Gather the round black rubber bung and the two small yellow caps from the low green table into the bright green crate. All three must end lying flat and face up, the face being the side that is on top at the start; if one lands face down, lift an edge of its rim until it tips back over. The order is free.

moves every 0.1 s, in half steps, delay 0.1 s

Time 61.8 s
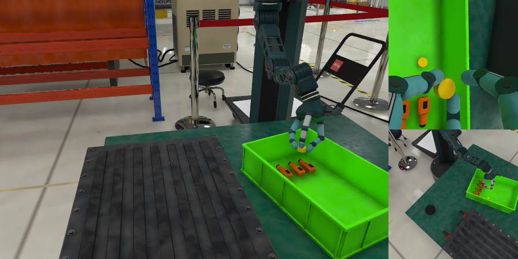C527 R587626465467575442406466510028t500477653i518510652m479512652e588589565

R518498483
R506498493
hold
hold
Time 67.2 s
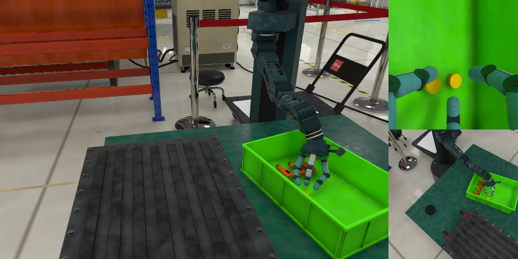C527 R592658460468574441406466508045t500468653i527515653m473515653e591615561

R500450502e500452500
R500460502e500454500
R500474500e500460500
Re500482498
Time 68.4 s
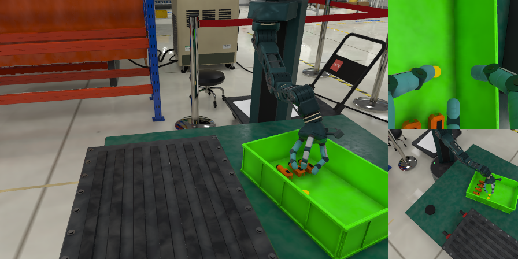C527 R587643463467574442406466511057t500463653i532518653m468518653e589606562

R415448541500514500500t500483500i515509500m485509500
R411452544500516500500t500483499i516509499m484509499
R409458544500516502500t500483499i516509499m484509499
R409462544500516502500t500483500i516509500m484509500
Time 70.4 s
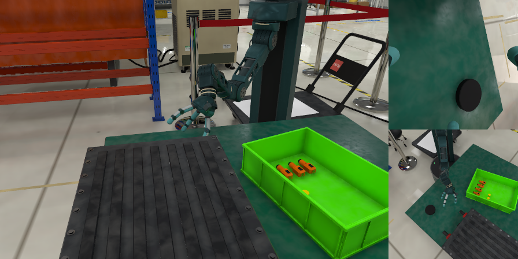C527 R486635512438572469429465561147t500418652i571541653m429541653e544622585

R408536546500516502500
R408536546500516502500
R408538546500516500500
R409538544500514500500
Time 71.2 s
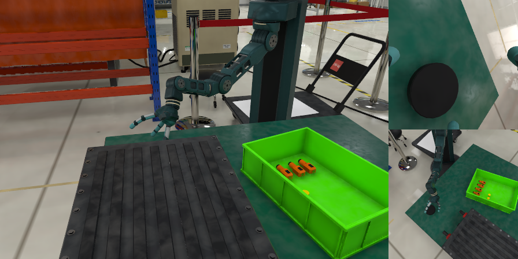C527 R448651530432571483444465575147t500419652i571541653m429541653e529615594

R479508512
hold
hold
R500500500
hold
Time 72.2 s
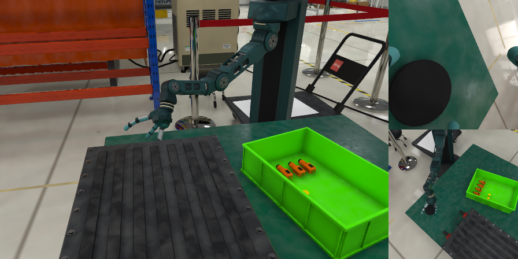C527 R442656534431571485446464576147t500419652i571541653m429541653e525613596

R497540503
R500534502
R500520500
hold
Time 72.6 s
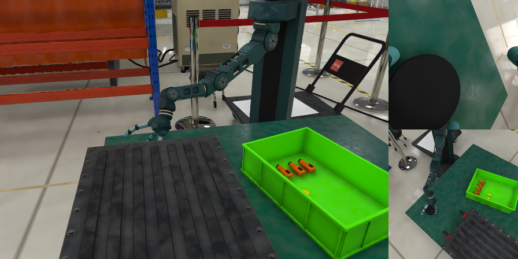C527 R441664536431571485446464576147t500419652i571541653m429541653e525612597

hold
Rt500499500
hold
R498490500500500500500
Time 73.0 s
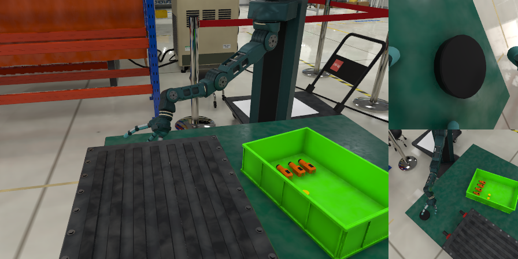C527 R441665536431571485446465577147t500419653i571541653m429541653e525612597

R492470498500500502500
R482444498498500508500
R474426498497500512500
R467418499497498514500
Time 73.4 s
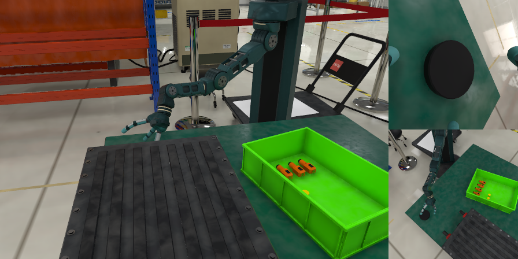C527 R439657535429568484447463577147t500418653i571541653m429541653e524611597

R461414500497498516500
R455418499496500518500
R453424498496500518500
R458436497496498518500
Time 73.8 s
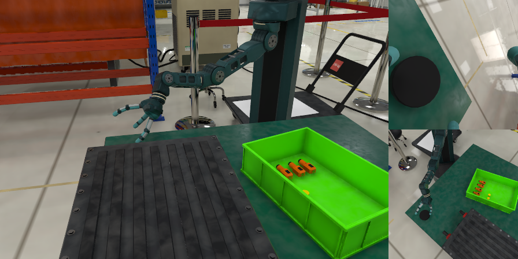C527 R430639535422559482451460577147t500418653i571541653m429541653e521605597

R465452499497498514500
R480472500498500508500
R492488500499500504500
R498498500
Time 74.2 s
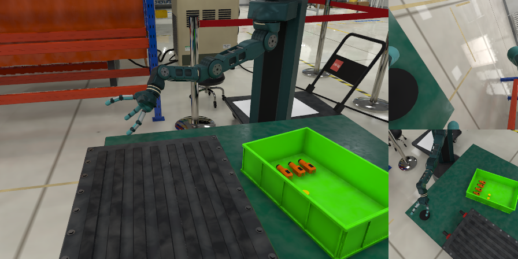C527 R424630535417552480454457578147t500418653i571541653m429541653e518597597

hold
hold
R500504500
R500514500e500516500
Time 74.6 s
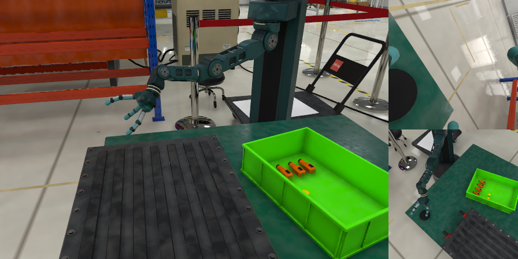C527 R424630535417552480454457578147t500418653i571541653m429541653e518597597

R500526500e500530500
R500540500e500544500
R500550500e500548500
R500560500e502550500
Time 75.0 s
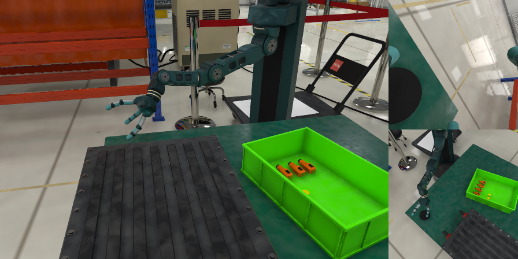C527 R424637535417552480454457578147t500418653i571541653m429541653e518602597

R500556500e500548500
R500546500e500546500
R500542500e500546500
R500544500e500546500
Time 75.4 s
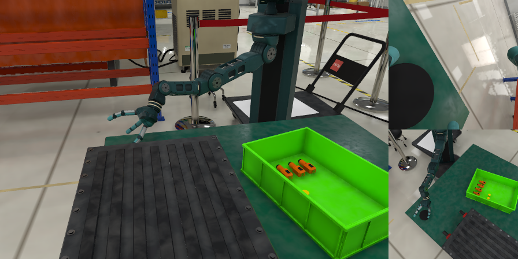C527 R424648535417552480454457578147t500418653i571541653m429541653e518613597

R500544500e500546500
R500544500e500546500
R500546500e500546500
R500542500e500546500
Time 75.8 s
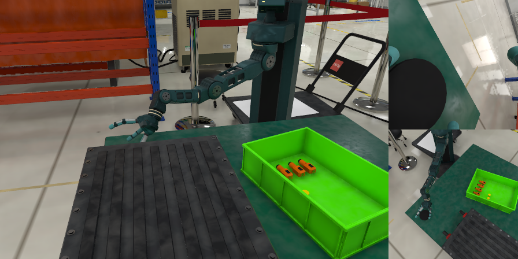C527 R424658535417552480454457578147t500418653i571541653m429541653e518623597

R500532500e500542500
R500516500e500526500
hold
hold
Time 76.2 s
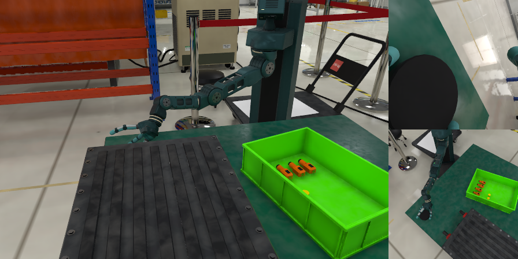C527 R424663535417552480454457578147t500418653i571541653m429541653e518631597

hold
hold
R500504500t500503500i498499500m502499500
Rt500508500i493496500m507496500
R500506500t500512500i490494500m510494500
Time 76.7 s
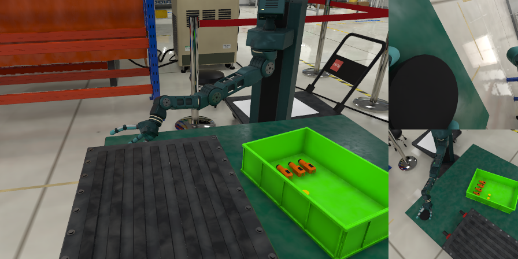C527 R424664534417552480454457578144t500420653i570540653m430540653e518631597

Rt500510500i491495500m509495500
Rt500502500i491495499m509495499
Rt500492500i491495500m500500499
Ri490494500m498501500
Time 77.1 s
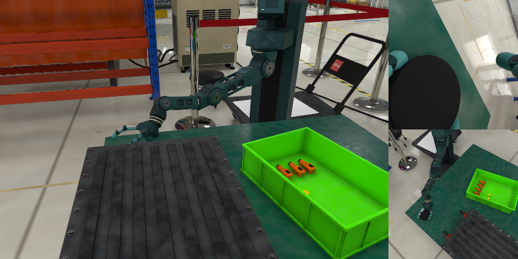C527 R424664535417552480454457578122t500428653i557533653m440535652e518631597

Rt500503501i497498501m506497502
Rt500515501i490494500m517490501
Rt500522501i483490499m526485500
Rt500519501i483490499m525486499
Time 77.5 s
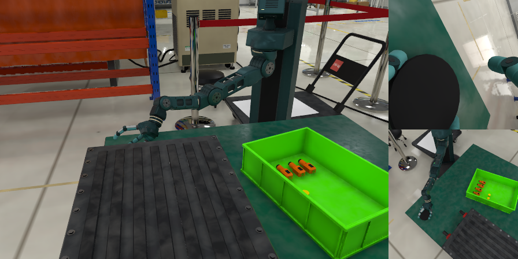C527 R424664535417552480454457578112t500428653i547527653m442533653e518631597

R500496500t500518501i489494499
R500484500
R500470500i499499500
R500456500
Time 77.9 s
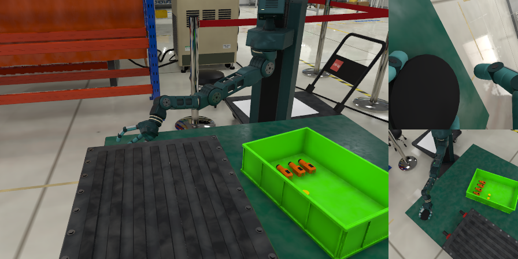C527 R424663534417552480454457578101t500429653i533519652m442533653e518631597

R500454500
R500470500t500517501i501501500m523487499
Rt500516501i502501500m522488499
Rt500515502i503502501m521488500
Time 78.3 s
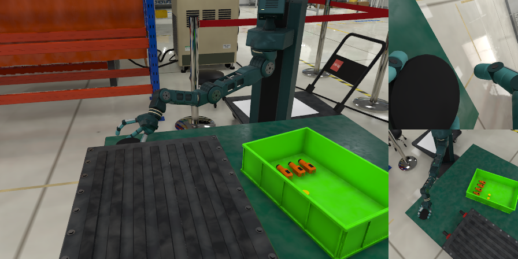C527 R424655534417552480454457578102t500429652i534520652m442534653e518628596

Rt500514502i503502501m520489500
R502498500t500513502i503502500m520489500
R502492500t500514502i501501500m520489500e500496500
R500480500t500515502i499499500m522488500e500482500
R500466500t500518501i496498499m524487499e500470500
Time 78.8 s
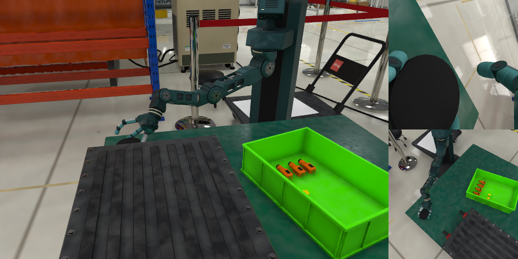C527 R424655535417552480454457578105t500428652i537522653m442534653e518628596

R500456500m525487499e500462500
R500456500m524487499e500460502
R500460500t500517502m524487499e500462500
R502464500t500516502i501501501m523488500e500466500
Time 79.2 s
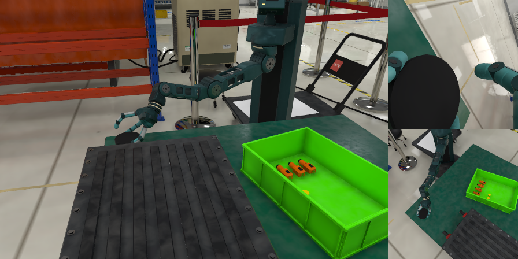C527 R424647534417552480454457578102t500429652i534520652m442534653e518621596

R502462500i502501501m522488500e500464500
R500460500t500515502i502501501m521489500e502460502
R500460500i502501500m521489500e500460500
R500462500t500514502i502501500m520490500e502464502
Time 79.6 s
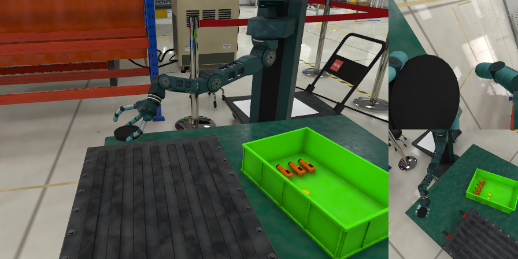C527 R424639534417552480454457578103t500429652i535520653m442534653e518613596

R500462500m520490500e502464502
R500462500m520490500e502464502
R500464500t500516502i499500500m522489500e502464502
R502466500t500517502i498499500m523488500e500466500
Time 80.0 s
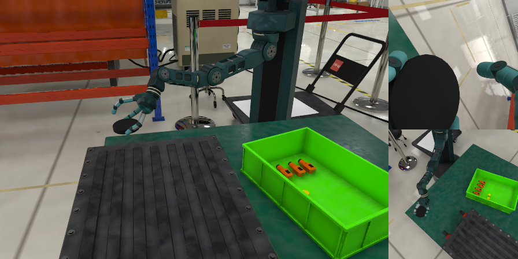C527 R424631534417552480454457578104t500428652i537521653m442533653e517605596

R502464500t500518502i497498499m525487499e500464500
R500462500m524488499e502462502
R500462500m524488500e500464500
R500464502t500517502i501500501m523489500e500466500
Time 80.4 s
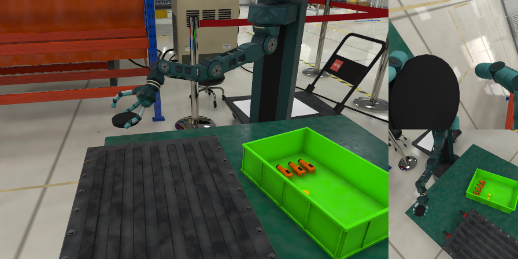C527 R424624534417552480454457578102t500428652i535520652m442533653e518597596

R500464500t500516502m522489500e502464502
R500468500i502501501m522490500e502466500
R502478500t500515502i502501500m521490500e502474500
Rt500514502i502501500m520491500
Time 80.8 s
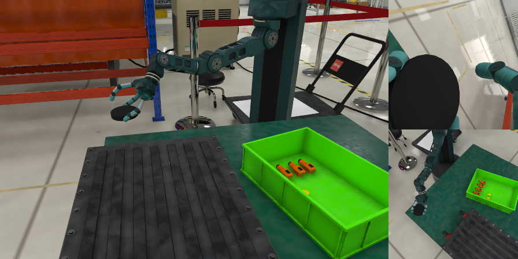C527 R424616534417552480454457578103t500428652i536521653m442533653e518590596

Rt500515502m521490500
Rt500517502i499499500m523489500
Rt500518502i497498499m525488499
Ri496498499m525488499
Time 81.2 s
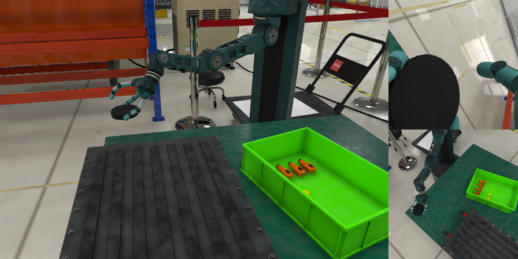C527 R424616535417552480454457578104t500428652i537521653m442533653e518588596

R507496497500498500500i498499499m524488499
R524496491500494500500m523489500
R550498484500488500500t500516502i502501501m522490500
R577502476500482500500m522490500
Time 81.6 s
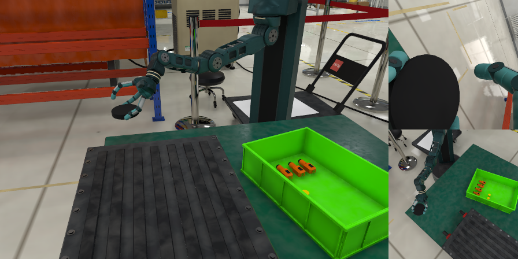C527 R426615534417552478453457577102t500428652i534520652m442533652e519591596

R593504469500476500500i503502501m521490500
R599506466500474498500m521491500
R599506466500474498500m521490500
R602508465500474498500i499499500m523490500
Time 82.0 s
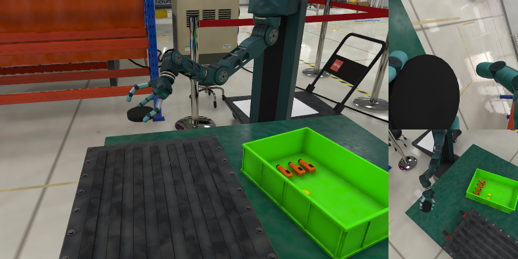C527 R444616528422552465441457568104t500428652i537521653m442534652e526607596

R602508465500474498500t500517501i497499499m524489499
R602506465500474498500m524489499
R602506465500474500500m523489500
R602506465500474500500t499516502i501501500m522490500
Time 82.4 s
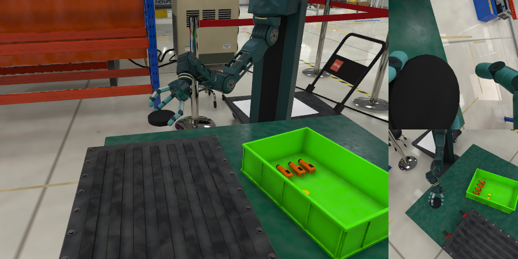C527 R465618520430553452429458556102t500429652i535520652m442534652e534616595

R602506465502474498500t499515502i503502501m521491500
R602506465502474498500t499514502m520492500
R600506464500474498500m520492500
R600506464500474498500t499515502i500500499m522491500
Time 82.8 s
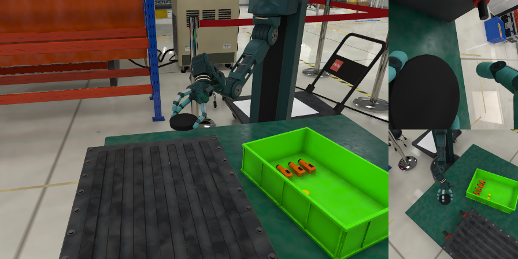C527 R487619512441553440420457541104t500428652i537521653m442534652e542622593

R600502464500474498500t499516502i498499500m523490500
R599502466500474498500t499517502i497499500m524490500
R599502466502474500500t499518502i497498500m525489500
R599502466502474500500i499499500m524490500
